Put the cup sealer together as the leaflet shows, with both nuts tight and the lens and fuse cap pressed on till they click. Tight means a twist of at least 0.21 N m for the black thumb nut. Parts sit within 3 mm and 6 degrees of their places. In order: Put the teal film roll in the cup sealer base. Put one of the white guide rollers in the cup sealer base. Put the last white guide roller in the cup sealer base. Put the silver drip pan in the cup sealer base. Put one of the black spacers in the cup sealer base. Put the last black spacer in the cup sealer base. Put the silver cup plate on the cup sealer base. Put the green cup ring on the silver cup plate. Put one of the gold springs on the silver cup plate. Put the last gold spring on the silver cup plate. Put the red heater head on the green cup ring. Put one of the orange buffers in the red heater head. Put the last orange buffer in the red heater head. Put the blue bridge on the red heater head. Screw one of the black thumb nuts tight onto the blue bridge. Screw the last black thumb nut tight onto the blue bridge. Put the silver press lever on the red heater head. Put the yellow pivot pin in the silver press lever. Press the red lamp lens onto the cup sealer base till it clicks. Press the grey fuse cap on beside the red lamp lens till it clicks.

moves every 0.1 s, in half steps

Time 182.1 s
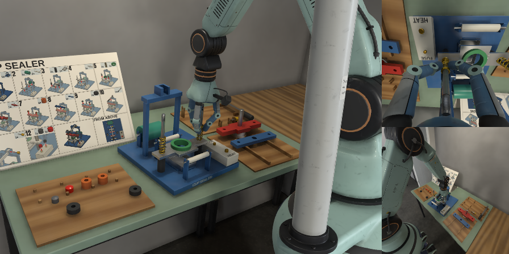C525 R513612488500600500402500480013t500485646i513507646m488506646e547480448

R500500500t500502499i498498499m502498499
Rt500499500i501501500m499501500
Rt500497500i503502500m497502500
Rt500495500i504502500m496502500
Rt500492500i507504500m491505500
Rt500494500i505503500m493504500
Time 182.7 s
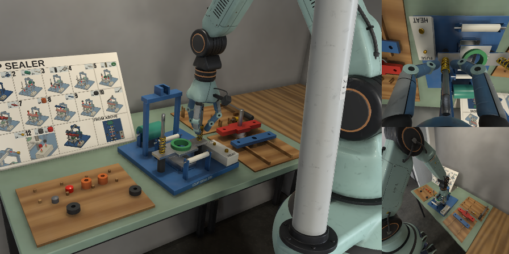C525 R513612488500600500402500480027t500478646i519510646m482510647e547480448

hold
hold
R501494498
R501488498
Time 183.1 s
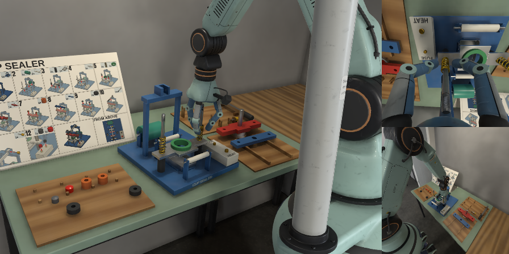C525 R513611488500600500402500480032t500476646i521511646m479512647e547480448

R501482498
R502476501
R502460501
R501446498
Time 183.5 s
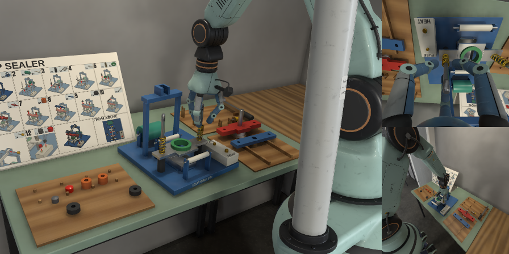C525 R513604488500600500402500480032t500476646i521511646m479512647e550477445

R499438497
R498436499
R498442499
R501452498
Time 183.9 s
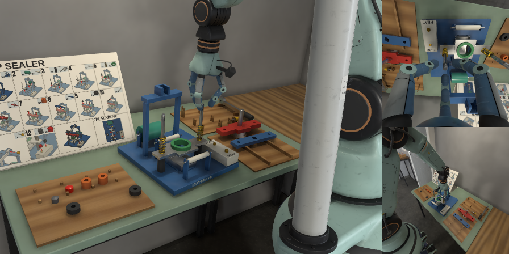C525 R513591487499600500402500480032t500476646i521512646m479512647e556472438

R500462500
R500472500
R500486500
hold
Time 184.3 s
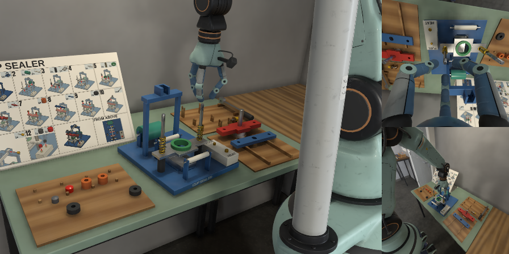C525 R513586487500600500402500480032t500476646i521512646m479512647e558470435

hold
hold
R509500513500502500500
R521500530500504500500
R534500548500506500500
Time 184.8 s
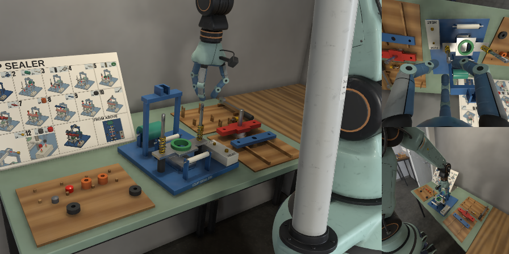C525 R515586490500600500402500482032t500476646i521512646m479512647e558470437

R543502561500508500500
R550502567500510500500
R553500573501510498500
R555504574501508498500
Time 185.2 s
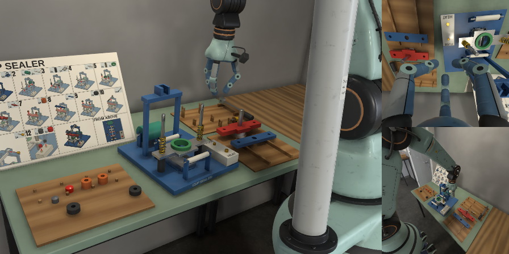C525 R525586505500600500401500489032t500476646i521512646m479512647e560473443

R551510572500508500500
R552518570502506501500
R553526569503504499500
R553532564501504498500
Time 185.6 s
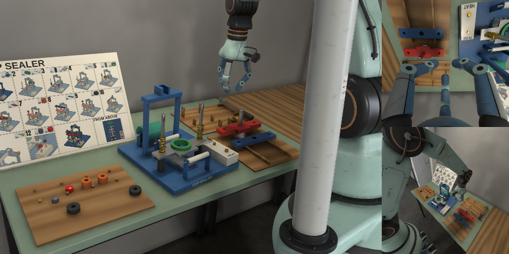C525 R537590520499600500400499493032t500476646i521512646m479512647e561478453

R551538563
R548542561
R544546555
R538554545
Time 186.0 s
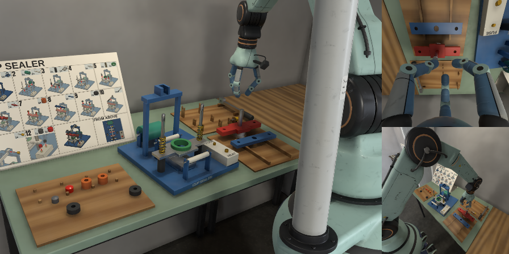C525 R547599533500600499400500494032t500476646i521512646m479512647e563485465

R532562536
R519566520
R507568508
R500560500
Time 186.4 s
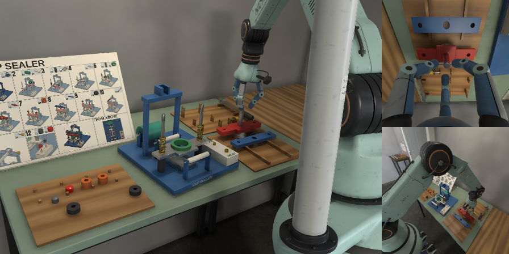C525 R552613538500600499400500494032t500476646i521512646m479512647e564494474

R497550496
R497542496
R498536499
R499528502
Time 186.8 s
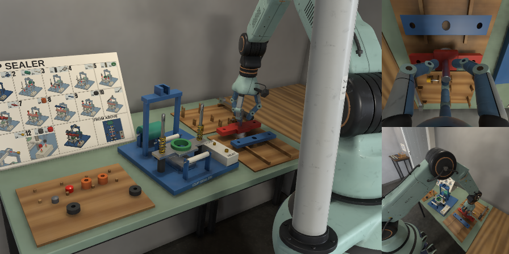C525 R551623538500600500400500494032t500476646i521512646m479512647e563499477

R499520502
R500510500
hold
hold
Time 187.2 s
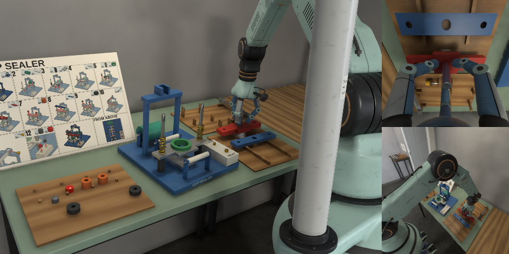C525 R551625538500600500400500494032t500476646i521512646m479512647e562500479

R500496500
R497492501
R497490501
R497488501
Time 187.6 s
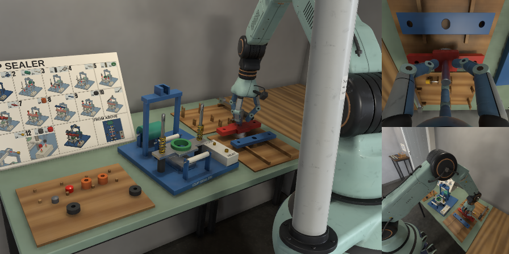C525 R551624538500600500400500494032t500476646i521512646m479512647e562500478

R497490501
R497492501
hold
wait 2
Rt500504500i496498500m505498500
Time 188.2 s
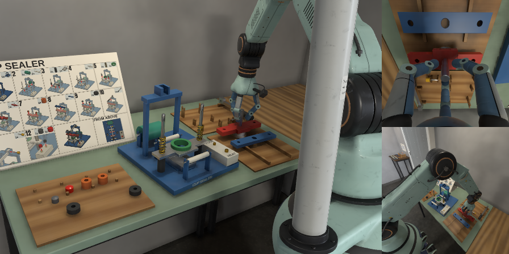C525 R551622539500600500400500494032t500476646i521512646m479512647e562499477

hold
Rt500504500m505498500
Rt500504500i496498500m505497500
Rt500504500i496498500m504497500
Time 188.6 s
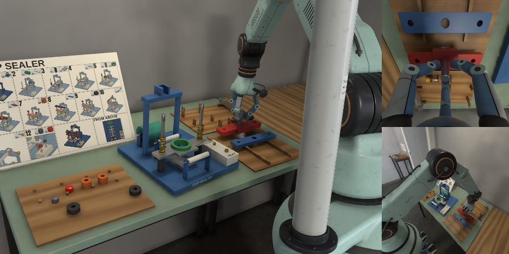C525 R551622539500600500400500494022t500481646i517509646m484510647e562499477

Rt500504500i496498500m504497500
Rt500504500i496498500m505497500
Rt500504500i496498500m505497500
Rt500499500i496498500m505497500
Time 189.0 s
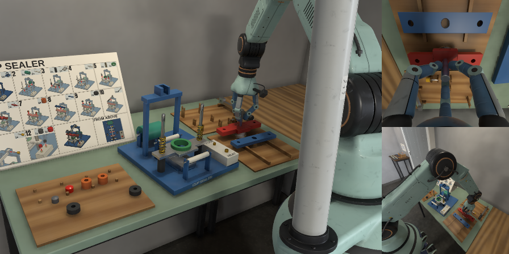C525 R551622539500600500400500494013t500485647i513508647m488507647e562499477

Rt500504498i494497497m506496496
Rt500512493i485491490m516491489
Rt500520488i476487482m524486481
Rt500521488i476486481m525486480
Ri476486482m525486481
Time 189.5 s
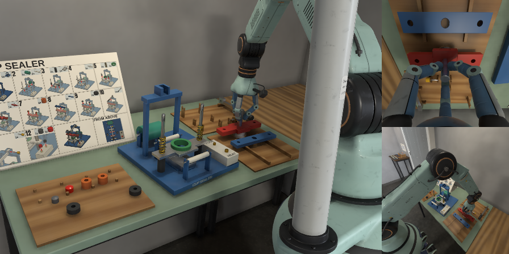C525 R551623539500600500400500494010t500486645i511506646m490506646e562499478

Ri477486483
Rm524486482
hold
hold
hold
R501496498
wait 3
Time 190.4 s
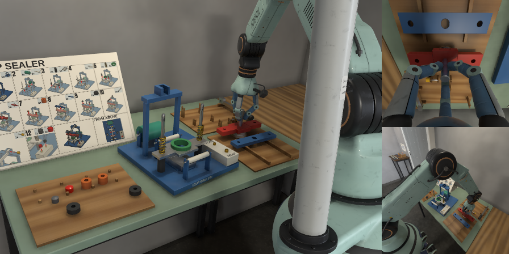C525 R551622538500600500400500494010t500486645i511506646m490506646e562499477

R500490500
R500482500
R502476501
R503468499
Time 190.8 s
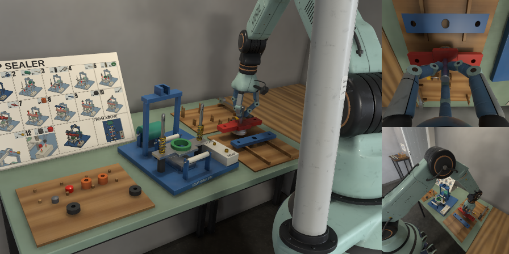C525 R551619539500600500400500494010t500486645i511506646m490506646e563497476

R501458498
R502450496
R503438495
R504426491
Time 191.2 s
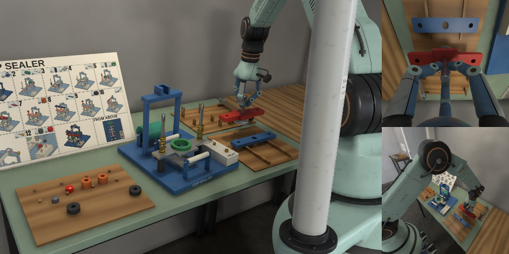C525 R551607538500600500400500494010t500486645i511506646m490506646e564492471

R503420490
R500422487
R496422480
R493424470500498500500
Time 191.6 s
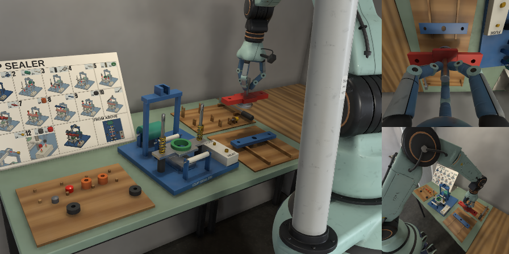C525 R551590534500600500400500494010t500486645i511506646m490506646e566483463

R485428457500494500500
R477436446500492500500
R472446439498492499500m523485481
R470454434498492499500
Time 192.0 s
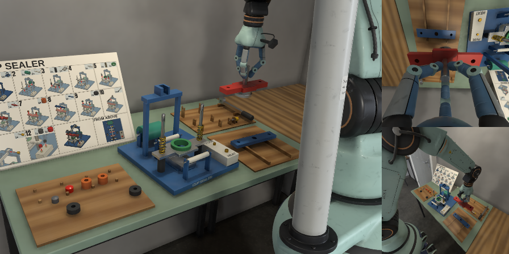C525 R546578522500600500401500488009t500486645i511506646m490505646e566474450

R465460431500492500500
R460466431499492502500
R456468431497492501500
R452474434498494499500
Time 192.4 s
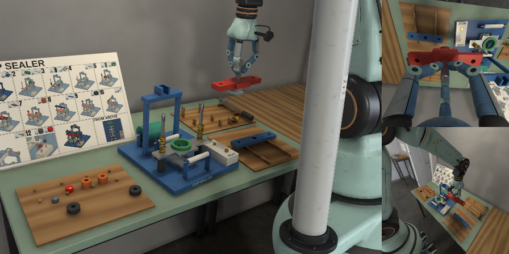C525 R537571507500600501402500483009t500486645i511506646m490505646e567468437

R445482440498496499500
R441488442497496501500i477485483m523485482
R439492448
R439494452
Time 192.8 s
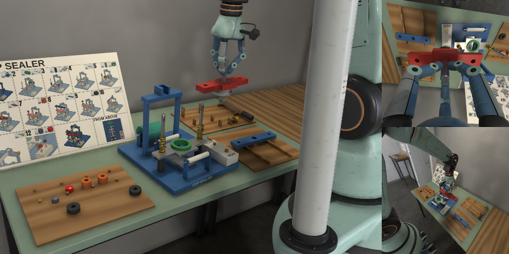C525 R525569495500600500402500481009t500486646i511506646m490505646e566466430

R436494453
R438496454
R438496454
R438496454
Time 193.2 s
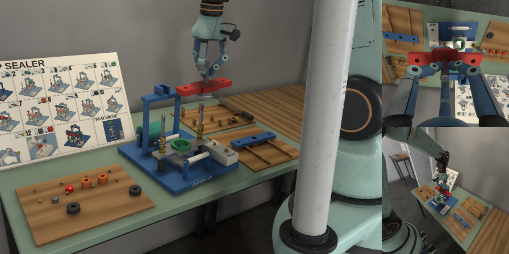C525 R511568485500600500402500481009t500486646i511506646m490505646e564466428

R438498454
R443506457
R458518468
R476528481
